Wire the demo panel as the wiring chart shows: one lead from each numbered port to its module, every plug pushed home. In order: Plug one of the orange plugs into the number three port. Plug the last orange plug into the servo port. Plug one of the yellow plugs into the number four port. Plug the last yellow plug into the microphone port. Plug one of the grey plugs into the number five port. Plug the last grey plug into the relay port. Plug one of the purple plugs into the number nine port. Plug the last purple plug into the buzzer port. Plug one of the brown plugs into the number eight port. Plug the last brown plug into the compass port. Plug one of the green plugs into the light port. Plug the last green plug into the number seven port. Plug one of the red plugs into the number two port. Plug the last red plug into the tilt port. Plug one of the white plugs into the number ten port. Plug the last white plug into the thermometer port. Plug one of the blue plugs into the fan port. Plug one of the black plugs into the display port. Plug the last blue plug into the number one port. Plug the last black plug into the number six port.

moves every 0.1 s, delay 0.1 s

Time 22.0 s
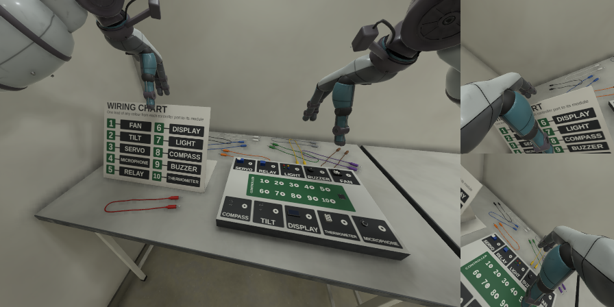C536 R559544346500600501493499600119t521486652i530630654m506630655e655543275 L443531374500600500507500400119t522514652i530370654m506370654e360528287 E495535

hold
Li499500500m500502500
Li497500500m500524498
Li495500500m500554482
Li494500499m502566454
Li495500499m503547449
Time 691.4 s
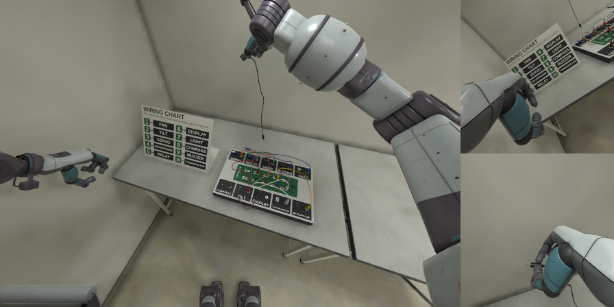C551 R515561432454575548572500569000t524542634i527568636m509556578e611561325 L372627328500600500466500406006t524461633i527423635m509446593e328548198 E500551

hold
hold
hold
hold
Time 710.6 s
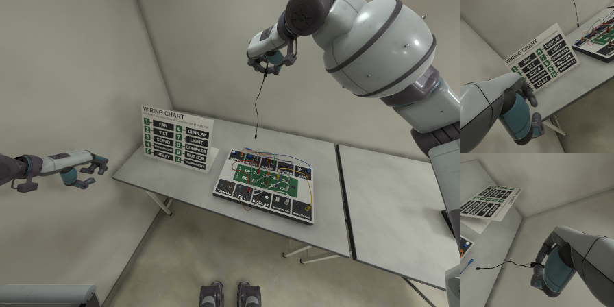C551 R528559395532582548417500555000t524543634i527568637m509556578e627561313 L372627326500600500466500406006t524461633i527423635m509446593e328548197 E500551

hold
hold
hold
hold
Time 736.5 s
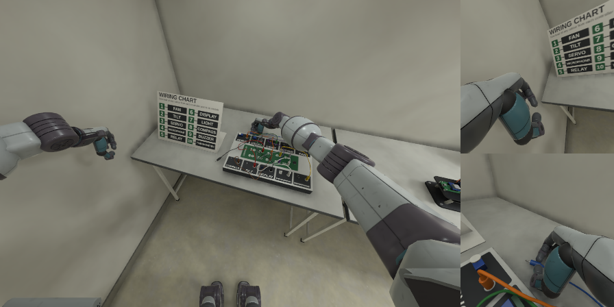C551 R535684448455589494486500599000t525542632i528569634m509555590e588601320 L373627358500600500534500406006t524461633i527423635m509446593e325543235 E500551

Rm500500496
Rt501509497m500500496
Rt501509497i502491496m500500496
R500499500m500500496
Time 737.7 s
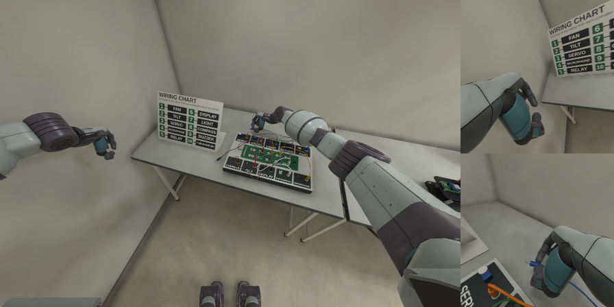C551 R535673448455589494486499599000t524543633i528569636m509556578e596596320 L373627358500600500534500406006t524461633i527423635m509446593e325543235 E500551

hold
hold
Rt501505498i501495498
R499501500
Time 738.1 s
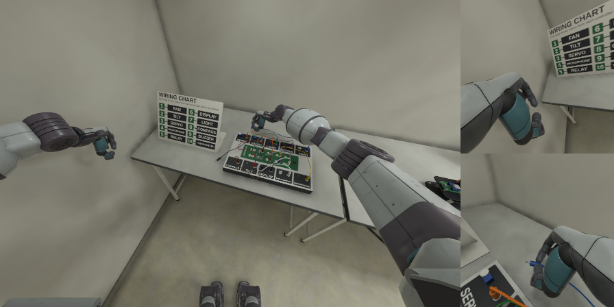C551 R535672448455589494486500599000t524543633i527569636m509556578e597595319 L373627358500600500534500406006t524461633i527423635m509446593e325543235 E500551

hold
R500499500 L502501501500501500500
R500485498501498495500 L515503508500504500500
R499468495502497490500 L530506516500508500500
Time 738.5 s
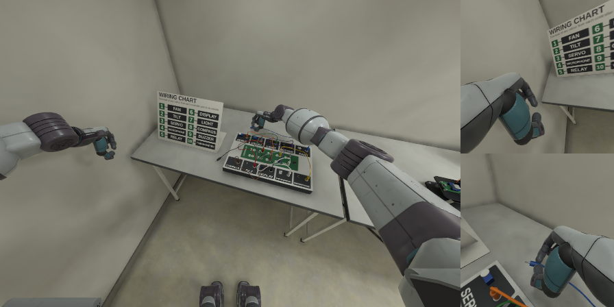C551 R535672448455589494486500599000t524543633i527568636m509556578e596595319 L373627358500600500534500406006t524461633i527423635m509446593e325543235 E500551

R499457494504496486500i501495497 L537507520500511500500e505498534
R500461492503495485500t502507498i501494497 L536508519500512500500e506496534
R498465489503495484500t502508497i501493496 L532506518501512500500e506499529
R497469486504495484500t502509497i502492496 L530507516502512500500e505502524
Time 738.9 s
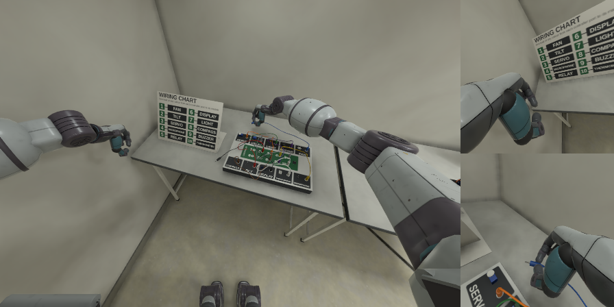C551 R535658446472596497481498598000t524543633i527568636m509556578e606585320 L386630365500600500520500402006t524461633i527423635m509446593e327543248 E500551

R497472483505495484500t502509496i502491495 L528506514502512500500
R498476480504495484500t502510495i502490494 L527504514503512500500
R497483476504495483500e513481498 L526504513503512500500
R497487475505495483500e511483497 L525505513504512500500
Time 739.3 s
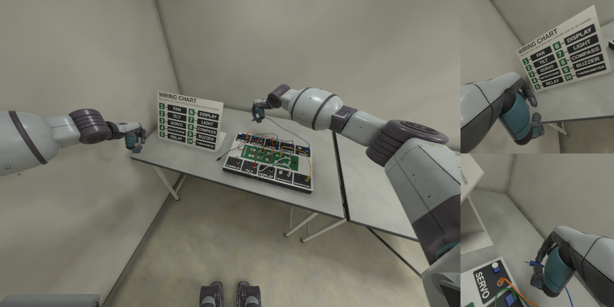C551 R535647438494600502474496596000t525543633i528568636m509556578e613575319 L398632371500600502503502400006t524461633i527423635m509446593e330543257 E500551

R496492473505495484500 L524505513504512500500
R497493473505495484500 L523505513505512500500
R497497472505495484500 L523505512505511500500
R497497472506496484500 L523505511506511500500
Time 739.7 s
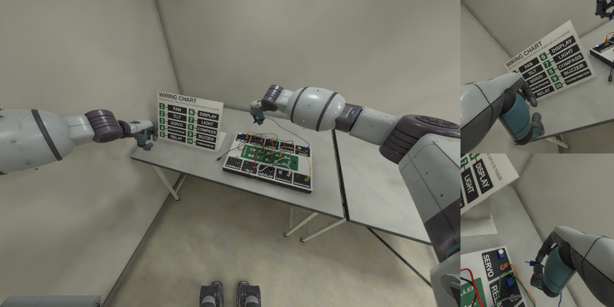C551 R535643428517598511467495594000t525543633i528568636m509556578e618571318 L408634377500600508486507401006t524461633i527423635m509446593e332544265 E500551

R497498472506496484500 L523503512507511500500
R497499471507496484500e503496500 L522504511507511500500
R497502471507496484500 L522504511507510500500
R497503470507496484500 L522505511507510500500e506504513
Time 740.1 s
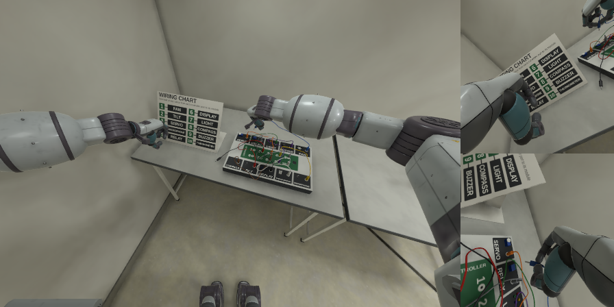C551 R535641417536590522460494591000t525543633i528568636m509556578e620570316 L418636382501599516471516406006t524461633i527423635m509446593e334546270 E500551

R497506469508496484500 L522504511508510500500e506505513
R497509469508496484500 L522504511508510500500
R497521472508497484500 L522506510509510500500
R497526479509497484500e487516503 L522502512510509499500
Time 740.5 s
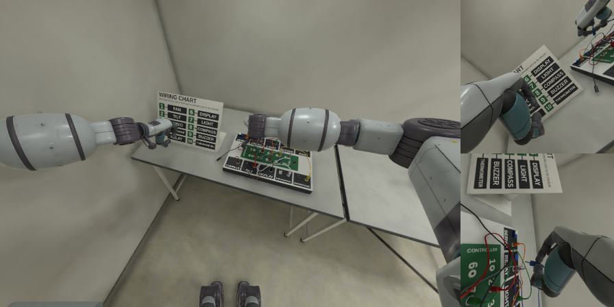C551 R535643404553577535453492588000t525543633i528568636m509556578e621572315 L427638387503597526458525413006t524461633i527423635m509446593e337548276 E500551

R497537488508497486500e482519504 L521505512510509499500
R499543497507497488500e480523504 L521506512510509500500
R499539505504498492500e482521504 L523505511510508500500
R500529508t501510495i502489494e487515503 L523504512511508499500
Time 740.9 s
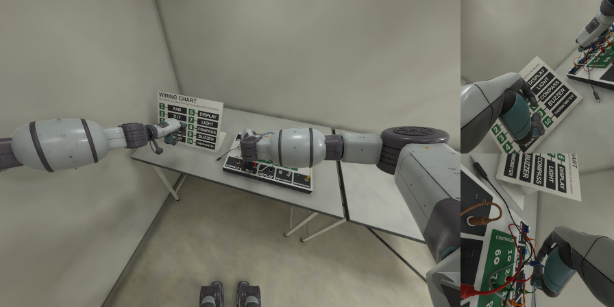C551 R535655400564561546448491585000t525543633i528568636m509556578e615579317 L436639392508592538447536423006t524461633i527423635m509446593e340555280 E500551

R500515507e492507501 L523504512511508499500
R500508502t500509496i501490495 L523505511511508499500
Rt500506498i500493497 L525505511512507498500
R500502500t500505498i500494497 L526507512513507498500
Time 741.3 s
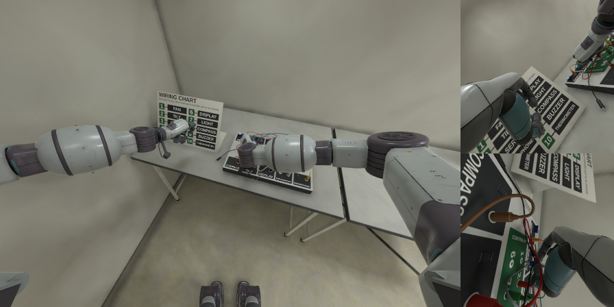C551 R534663402566558547447492585000t524543633i528568636m509556578e611583317 L446640398513586550439547436006t524461633i527423635m509446593e343565282 E500551

Ri501494497 L526507513513506498500
L527505514513506498500
L530506514513506498500
L532507515514506497500
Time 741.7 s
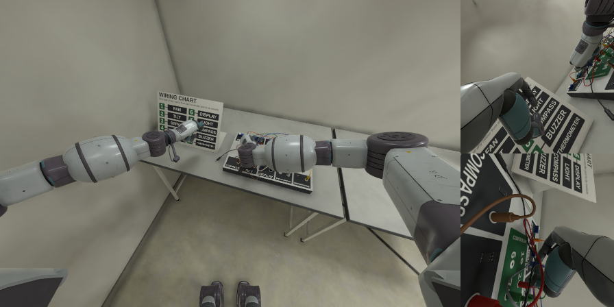C551 R534664402566559547447492585000t524543633i527568636m509556578e611584317 L457642403521576562435558451006t524461633i527423635m509446593e349584281 E500551

L535507517514505497500
R500500500 L537509519513504497500
L536507519510503498500
L532508516507501499500
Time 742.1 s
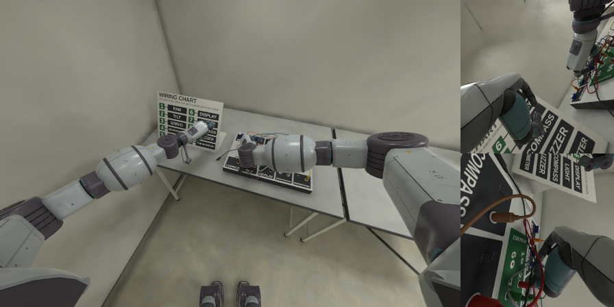C551 R534664402566559547447492585000t524543633i527568636m509556578e611584317 L472644411529562573434568468006t524461633i527423635m509446593e365611278 E500551

L521503511504500499500
L512503504
hold
hold
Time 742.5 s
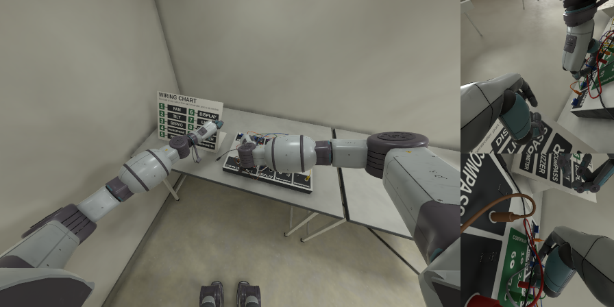C551 R534664402566559547447492585000t524543633i527568636m509556578e611584317 L480646416530558576435570473006t524461633i527423635m509446593e376622279 E500551

hold
hold
L501500501
hold
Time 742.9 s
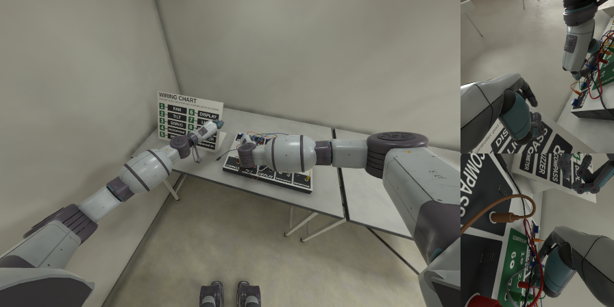C551 R534664402566559547447492585000t524543633i527568636m509556578e611584317 L481646416530558576435571473006t524461633i527423635m509446593e377622279 E500551

L500500500
hold
hold
R499500499501500500500
R498501498501499501500
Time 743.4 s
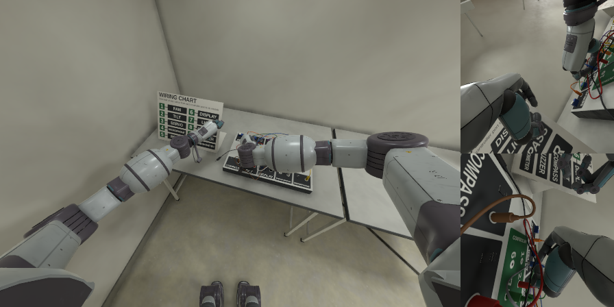C551 R534664402566559547447492585000t524543633i527568636m509556578e611584317 L481646416530558576435571473006t524461633i527423635m509446593e377622279 E500551

R498503498
R500504499
R500505500
R499505500
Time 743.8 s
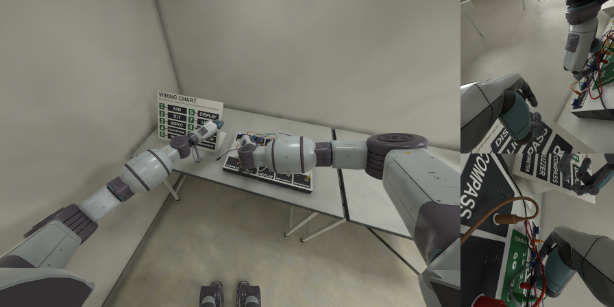C551 R534665402565559548447491584000t524543633i527568636m509556578e611584317 L481646416530558576435571473006t524461633i527423635m509446593e377622279 E500551

R497503499
R496502497
R496502497
hold
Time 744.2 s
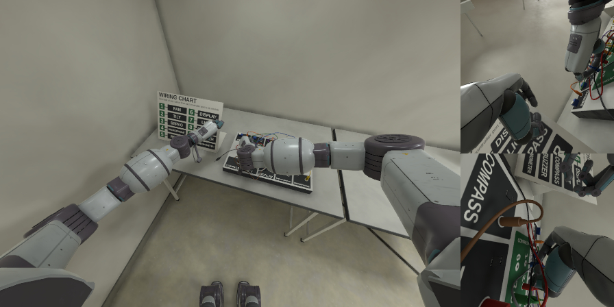C551 R533666401565559548447491584000t523543633i527568636m509556578e611585317 L481646416530558576435571473006t524461633i527423635m509446593e377622279 E500551

R499501499t501506498
Rt502507497i502492496
Rt502508496i502491495
Rt502509496i502490495
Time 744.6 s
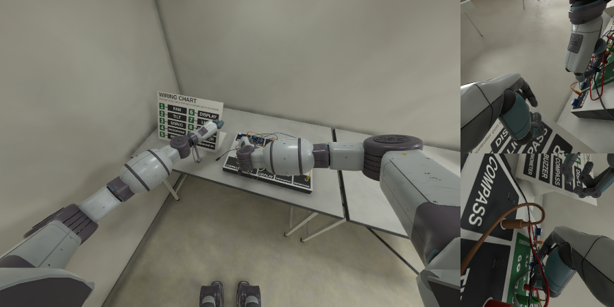C551 R532666401565559548447490584000t523543633i528568636m509556578e610586317 L481646416530558576435571473006t524461633i527423635m509446593e377622279 E500551

Rt502510495i502489494
Rt502511495
Ri502488493
hold
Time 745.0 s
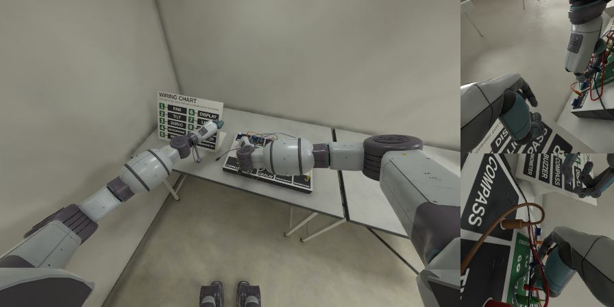C551 R532666401565559548447490584000t524543633i529568636m509556578e610586317 L481646416530558576435571473006t524461633i527423635m509446593e377622279 E500551

R500502500t502515493i501485491m500500501
R500505499500499499500t503519490i502481488
R500508499
R501509499t504519490i501480487
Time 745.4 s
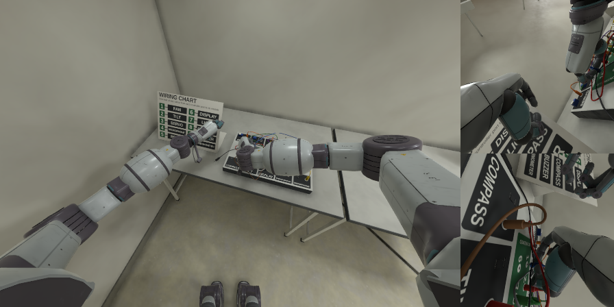C551 R532667401565558549446491584000t523544633i529569637m509556579e610586317 L481646416530558576435571473006t524461633i527423635m509446593e377622279 E500551

R501508501
R501508501
R502509500e498501502
R502510500
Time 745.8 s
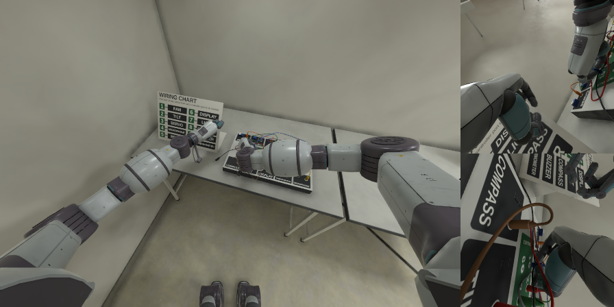C551 R532668402565558549446490584000t521544633i527569637m509556579e609587317 L481646416530558576435571473006t524461633i527423635m509446593e377622280 E500551

R502511500
R501509501
R501507501
hold
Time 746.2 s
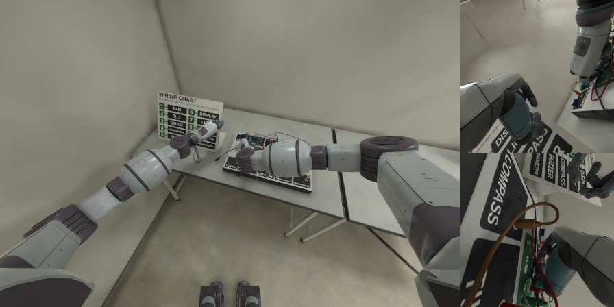C551 R532670401565558549446490583000t521544633i527569637m509556579e609587317 L481646416530558576435571473006t524461633i527423635m509446593e377622279 E500551

hold
R500504500
R500501500
R500501500
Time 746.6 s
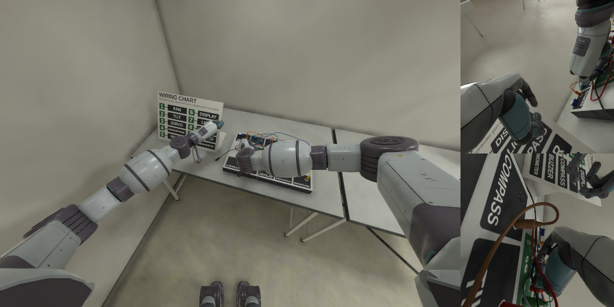C551 R532670401565558549446491584000t521544633i527569637m509556579e609587317 L481646416530558576435571473006t524461633i527423635m509446593e377622279 E500551

hold
hold
hold
hold
Rt505519490m500500499
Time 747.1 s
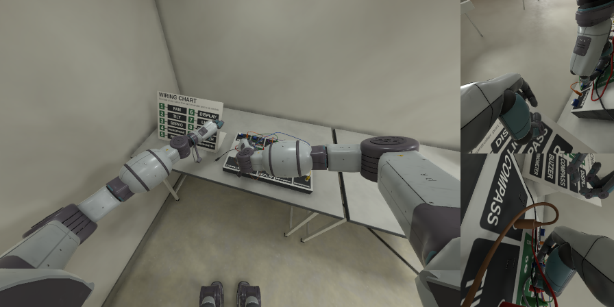C551 R532670401565558549446491583000t521544633i527569637m509556579e609587317 L481646416530558576435571473006t524461633i527423635m509446593e377622279 E500551

Rt505516492i504483489m500499501
Rt504507496i502495494m500499506
R500501500t503498499i500505497m500499509
Rt503495500i499508498
Ri498508500m499500508
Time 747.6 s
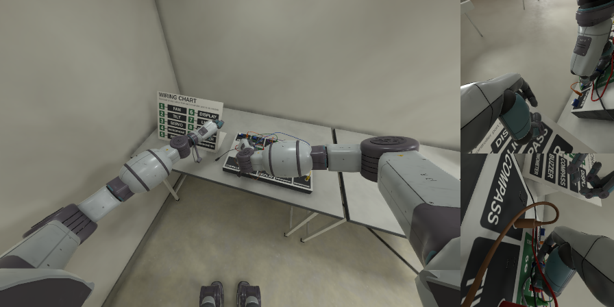C551 R532670401565558549446491583000t523544632i527571635m509555586e609587317 L481646416530558576435571473006t524461633i527423635m509446593e377622279 E500551

Ri499505501
Ri500501500m500500503
R500500500m500500502
R496496497m500500501 L489498491499500500500
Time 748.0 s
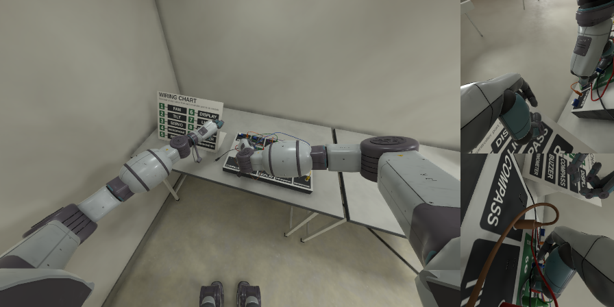C551 R532670401565558549446491584006t524539633i526578635m508554592e609587317 L481646416530558576435571473006t524461633i527423635m509446593e377622279 E500551

R490490493 L474493480497500500500
R487480490t500501500 L462489473495501499500
R486470490e500488505 L461489471494501498500
R490459493498501502500e505480506 L465492472493501498500
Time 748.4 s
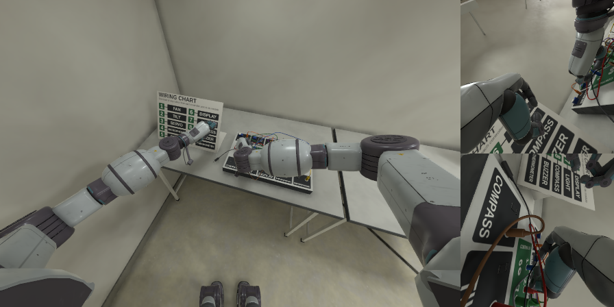C551 R528664398565558549446491583006t524539633i526577635m508554593e609587317 L470642408531561573435570470006t524461633i527423635m509446593e366615274 E500551

R494451497496501505500e511474504 L469492475493501498500
R490451499493502509500e509476504 L471493478494501498500
R479458499490502512500e501482506 L471493479494501497500
R468470498489503514500e493491508 L472494479494501497500
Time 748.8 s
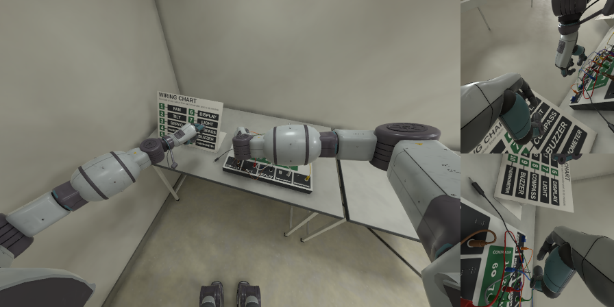C551 R524645396560567544448491585005t524540633i526577635m508554593e612577319 L457639397534566567437569464006t524461633i527423635m509446593e352604266 E500551

R463480498490503514500e487497509 L471493480494501497500
R462490497490503515500e484502509 L472493480494501496500
R463496497490503515500e485506507 L473493480494501496500
R465500498490503515500e485509505 L474492480495501496500
